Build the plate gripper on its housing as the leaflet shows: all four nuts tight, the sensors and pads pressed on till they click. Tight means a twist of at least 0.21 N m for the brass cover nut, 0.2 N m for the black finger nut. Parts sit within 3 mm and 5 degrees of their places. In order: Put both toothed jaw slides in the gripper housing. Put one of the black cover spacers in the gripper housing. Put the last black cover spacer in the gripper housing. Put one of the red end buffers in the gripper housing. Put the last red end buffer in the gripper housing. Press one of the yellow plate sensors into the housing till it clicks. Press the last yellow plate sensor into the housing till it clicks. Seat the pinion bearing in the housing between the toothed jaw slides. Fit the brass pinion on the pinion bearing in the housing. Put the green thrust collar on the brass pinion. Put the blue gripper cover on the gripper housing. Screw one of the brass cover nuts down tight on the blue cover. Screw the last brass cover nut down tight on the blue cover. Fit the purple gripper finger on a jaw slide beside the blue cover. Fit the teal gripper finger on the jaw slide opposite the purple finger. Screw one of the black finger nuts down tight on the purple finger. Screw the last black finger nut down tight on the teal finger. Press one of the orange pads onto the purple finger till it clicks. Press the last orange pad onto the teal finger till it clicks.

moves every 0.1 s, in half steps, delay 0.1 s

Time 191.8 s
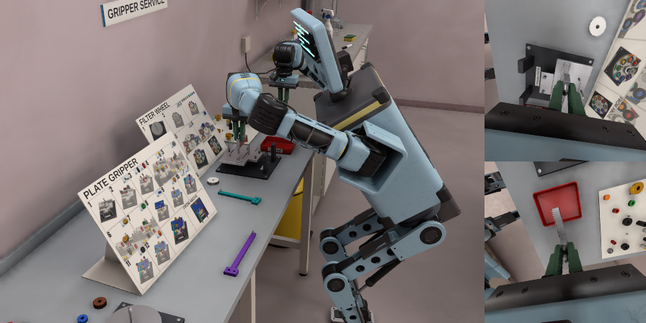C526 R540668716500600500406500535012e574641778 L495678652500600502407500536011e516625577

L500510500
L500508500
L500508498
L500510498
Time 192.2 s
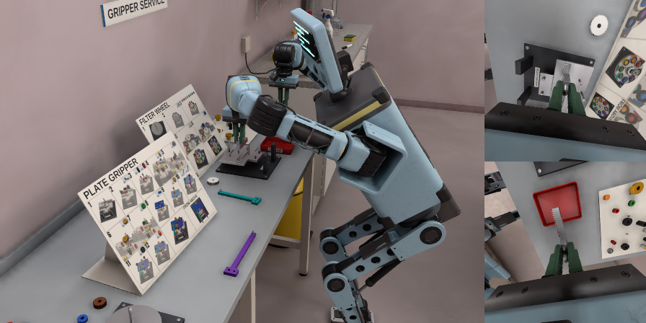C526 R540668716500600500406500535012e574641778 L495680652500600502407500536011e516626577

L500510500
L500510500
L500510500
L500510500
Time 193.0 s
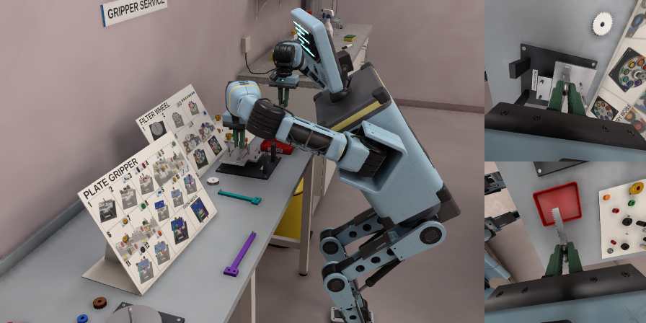C526 R540668716500600500406500535012e574641778 L495686652500600502407500536011e515629576

L500510500
L500510500
L500510500
L502510500
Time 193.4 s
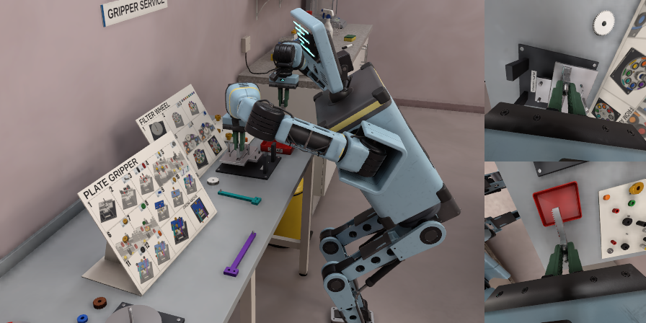C526 R540668716500600500406500535012e574641778 L495688652500600502407500536011e514630576

L502510500
L500508500
L500508500
L500510500
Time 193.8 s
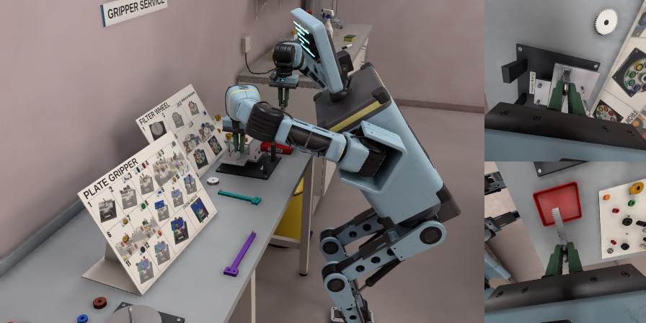C526 R540668716500600500406500535012e574641778 L495690652500600502407500536011e514631576

L500510500
L500512500
L500500500
hold
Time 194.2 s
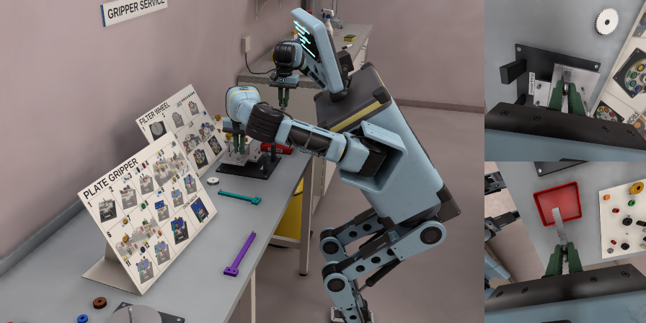C526 R541668715500600500406500535012e574641778 L495691652500600502407499536011e514631576

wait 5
L500498500
hold
L500496498502498498500
L502496498
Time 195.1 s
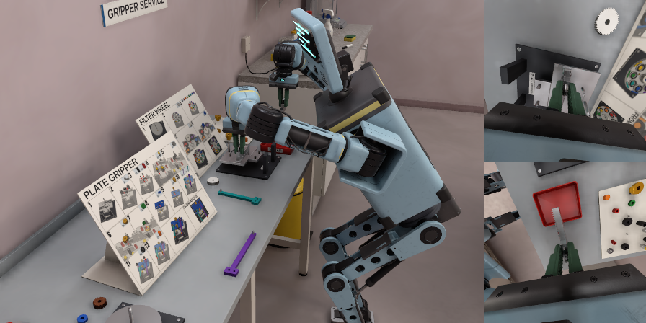C526 R540668716500600500406500535012e574641778 L495691652501600502407500536011e514632576

L502498498502500498500
L502500500
L502504500
L502508500
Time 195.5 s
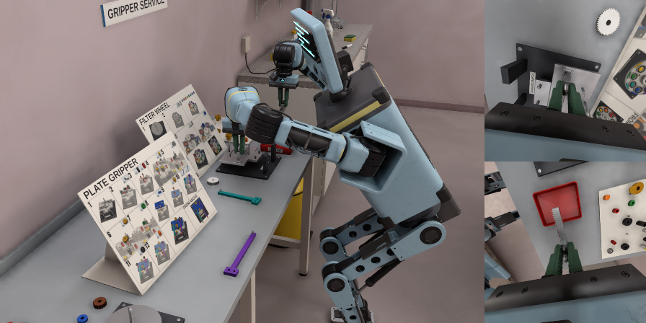C526 R540668716500600500406500535012e574641778 L495691652501600503406500535011e514632575

hold
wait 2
L502502500
L500498500
hold
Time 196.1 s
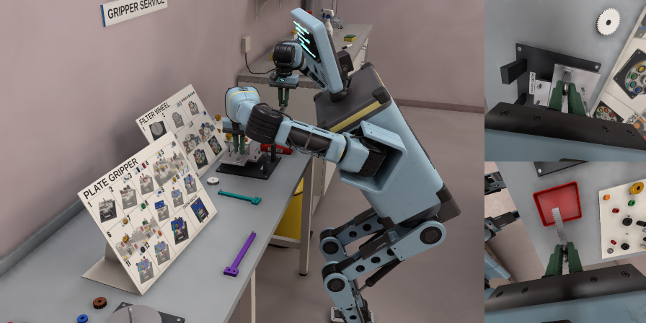C526 R540668716500600500406500535012e574641778 L495691652501600503406500535011e514632575

L498498502
hold
hold
L500502500
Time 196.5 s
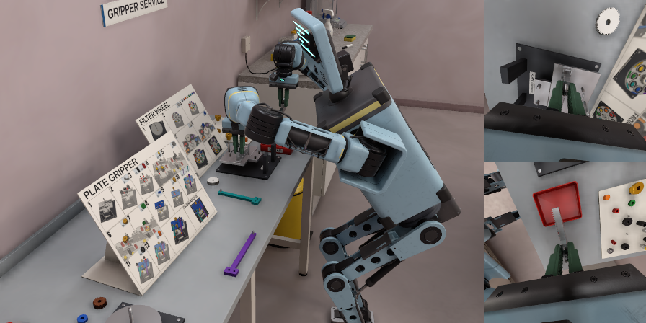C526 R540668716500600500406500535012e574641778 L495691652502600503406501535011e514632576

L500506500
L498508500
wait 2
L498502500
L500498500
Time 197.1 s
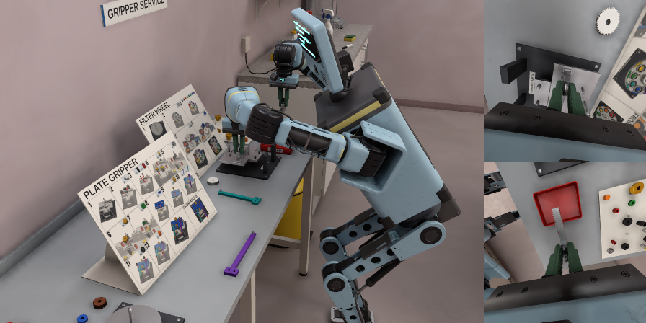C526 R540668716500600500406500535012e574641778 L495691652502600503406501535011e513632576

L502498498
L504498498
L504498498
hold
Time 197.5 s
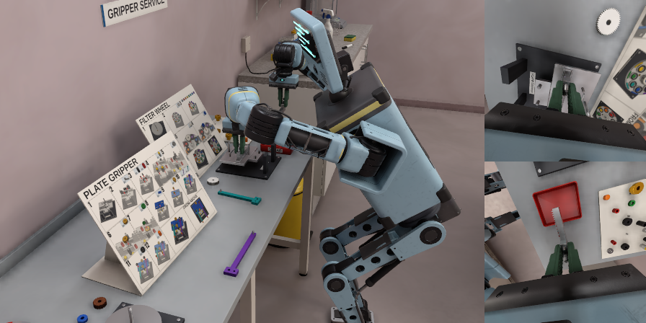C526 R540668716500600500406500535012e574641778 L495691652501600503406500535011e514632575

L504502498
L504506498
L504508500
hold
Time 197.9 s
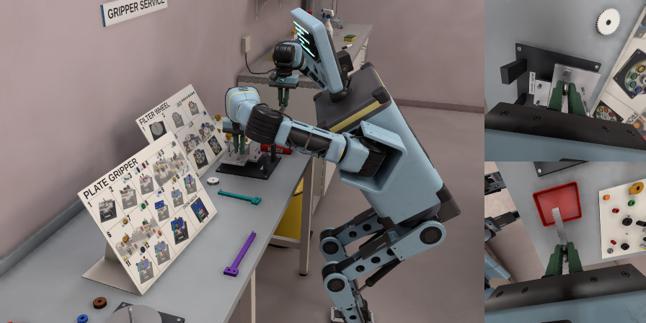C526 R540668716500600500406500535012e574641778 L496691652501600503406499535011e514632575

hold
L502502498500500498500
L502498500
hold
L500498500
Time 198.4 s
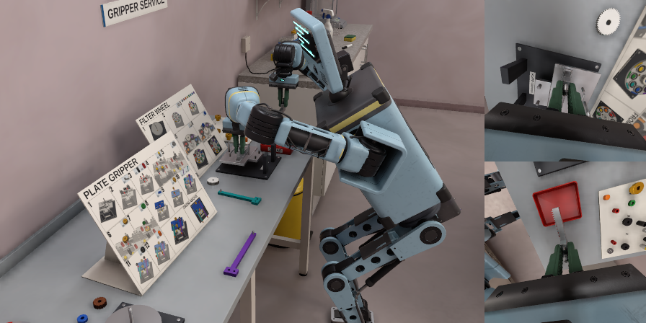C526 R540668716500600500406500535012e574641778 L495691652501600503406500535011e514632575

hold
hold
L500502500
L500506500
L500508500
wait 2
L500502500
L498498500
L498498502
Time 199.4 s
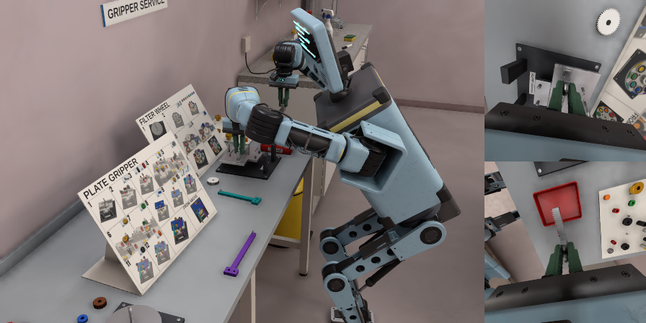C526 R540668716500600500406500535012e574641778 L495691652501600503406500535011e513632576

L498498504
hold
hold
L498502500
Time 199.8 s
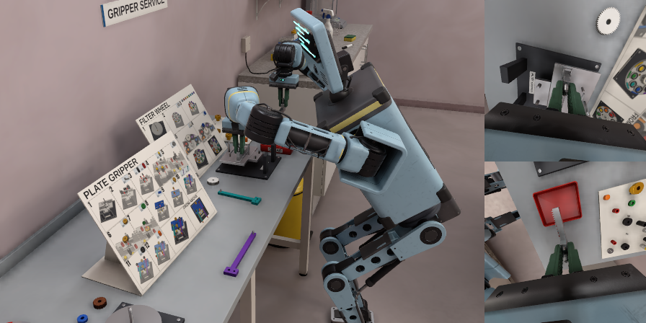C526 R540668716500600500406500535012e574641778 L495691652502600503406501535011e513632576

L498506500
hold
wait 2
L496502500
L498498500
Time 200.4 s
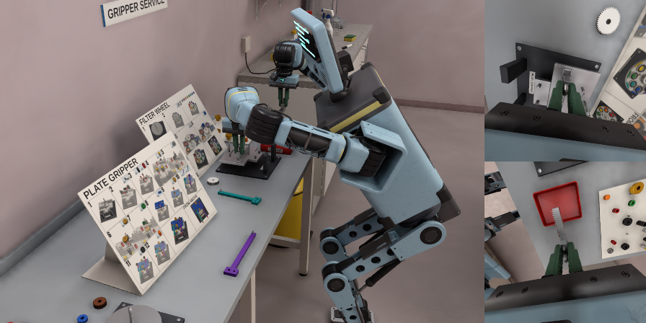C526 R540668716500600500406500535012e574641778 L495691652502600503406501535011e513632576

L500498498
L502498498
L502498498
hold
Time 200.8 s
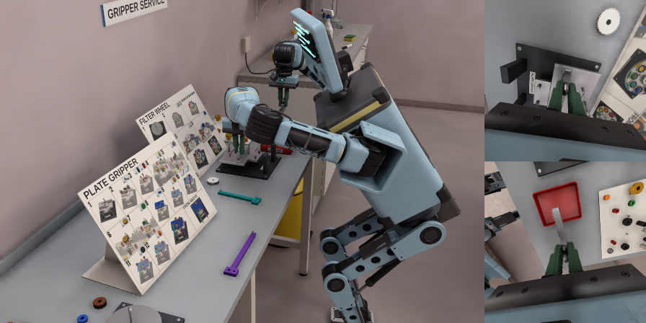C526 R540668716500600500406500535012e574641778 L495691652501600503406500535011e513632575

L500502498
L502508500
hold
hold
hold
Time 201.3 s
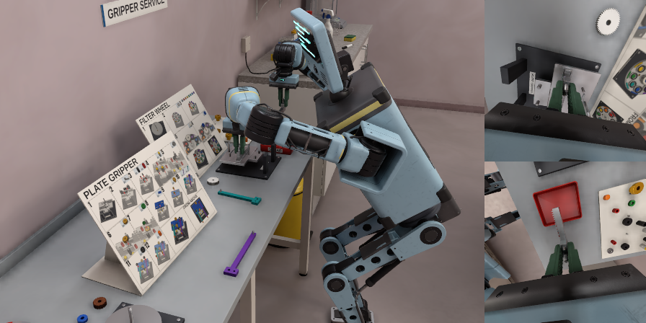C526 R540668715500600500406500535012e574641778 L495691652501600503406500535011e513632575

L500502500
L500498500
L502498498
L506498499
hold
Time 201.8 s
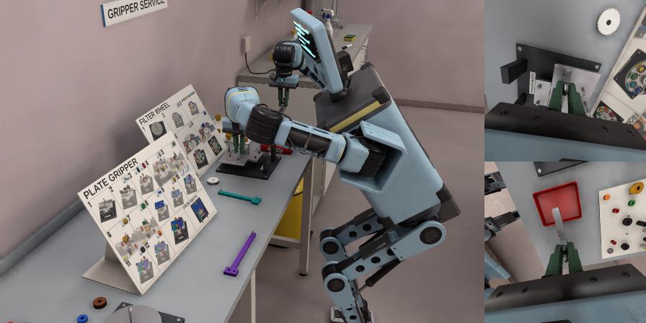C526 R540668716500600500406500535012e574641778 L495691652501600503406500535011e513632575

hold
L504502498
L504506498
L506508499
hold
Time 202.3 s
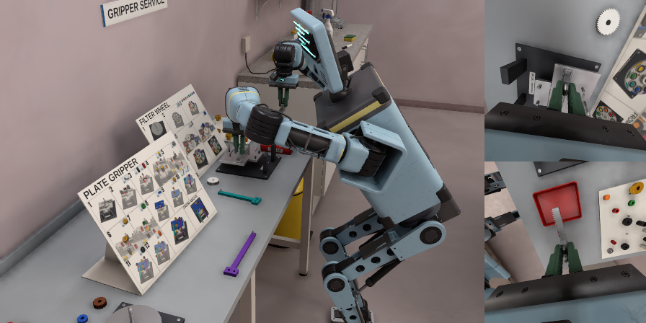C526 R540668716500600500406500535012e574641778 L496691652500600503406499535011e513632575

hold
L504502498500500498500
L504498500
L500498500
L498498500500500496500
L496498500
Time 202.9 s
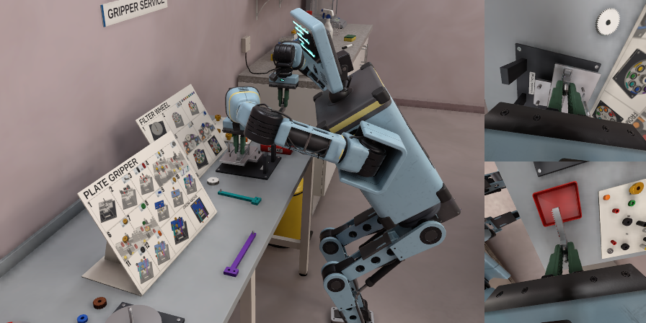C526 R540668716500600500406500535012e574641778 L495691652500600503406499535011e513632575

hold
L500502500
L500506502
hold
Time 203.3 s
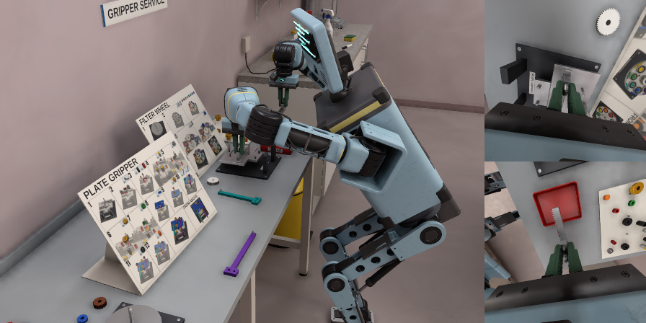C526 R540668716500600500406500535012e574641778 L495691652502600503406500535011e513633575

L500508500
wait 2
L500502502
L498498502
Le502492504
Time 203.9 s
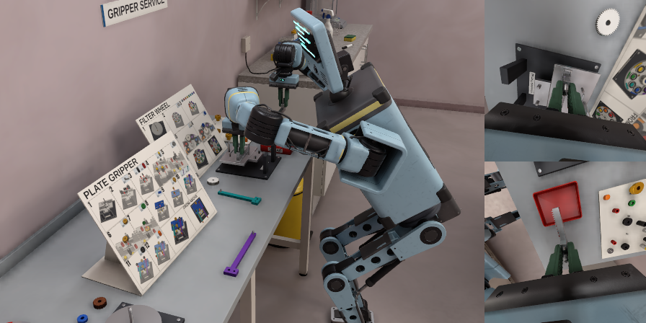C526 R540668716500600500406500535012e574641778 L495691652501600503406500535011e513633575

L496498503
hold
hold
L496502503
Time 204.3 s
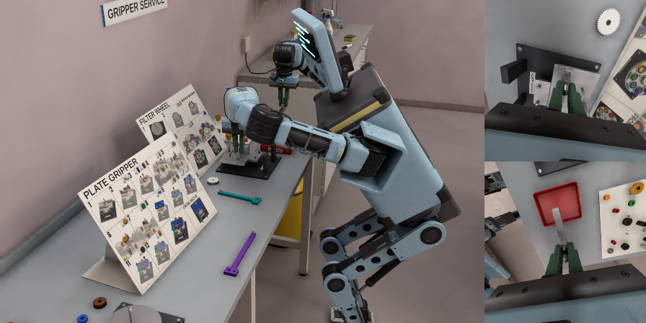C526 R540668715500600500406500535012e574641778 L495691652502600503406501535011e513633576

L496506503
hold
L496508503
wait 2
L496494503502500500500
L496482503
L496482502
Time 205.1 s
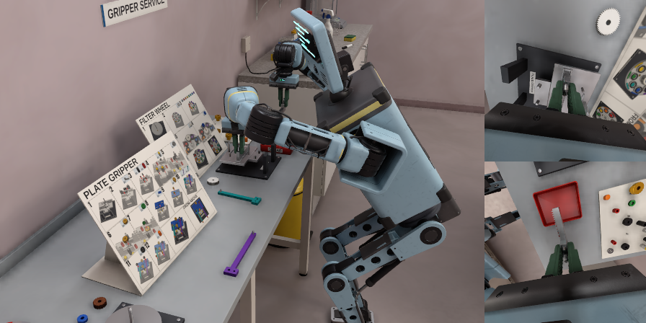C526 R540668716500600500406500535012e574641778 L495690652503600502406502535011e513633576

L496490502
L500496500500500500500
hold
L502498500
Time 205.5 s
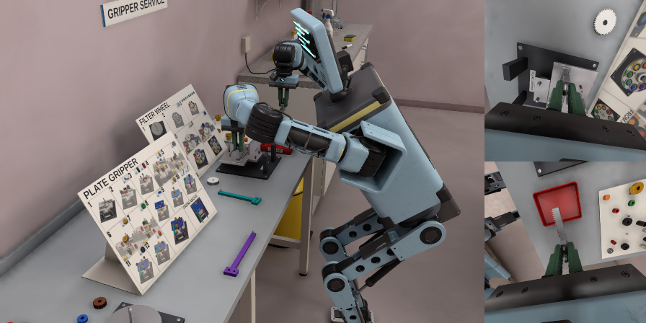C526 R540668716500600500406500535012e574641779 L495688653502600503406501535011e514632576

L504502500
L506504501
L504506498
L502508498
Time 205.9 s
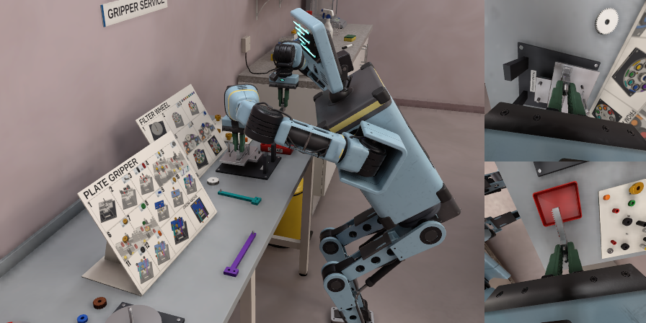C526 R540668716500600500406500535012e574641778 L495689653502600503406501535011e514632576

L500508500
L500508500
L500508500502500502500
L500508500
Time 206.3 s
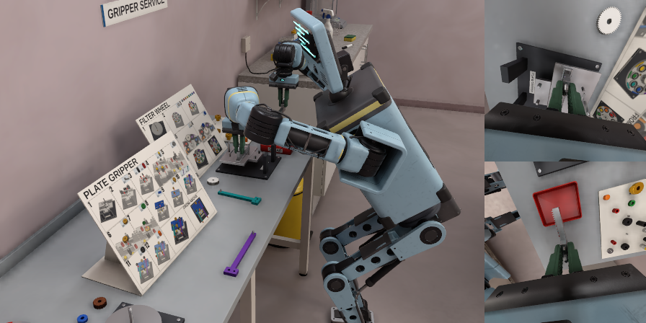C526 R540668716500600500406500535012e574641778 L495691653502600503406501535011e513633576

L500510500500500500500
L500500500500500500500
hold
hold
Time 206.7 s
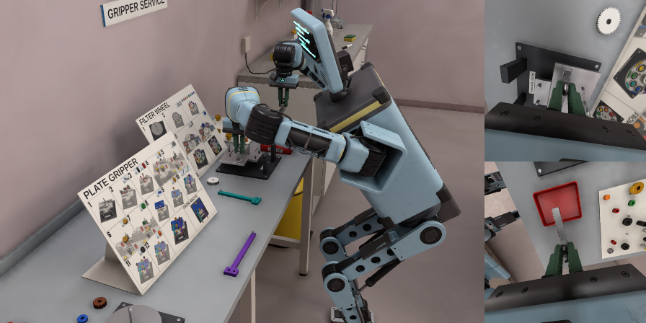C526 R540668716500600500406500535012e574641778 L495691653501600503406500535011e513632576

hold
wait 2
L500500500500500498514
hold
hold
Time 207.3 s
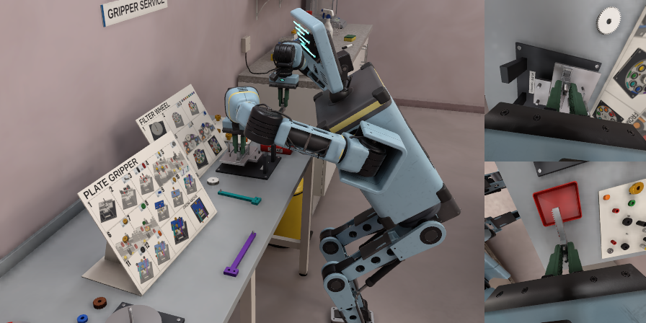C526 R540668716500600500406500535012e574641778 L495691653502600504406500535023e513633575

hold
hold
L500490500
L500476500
R489500491 L500458498
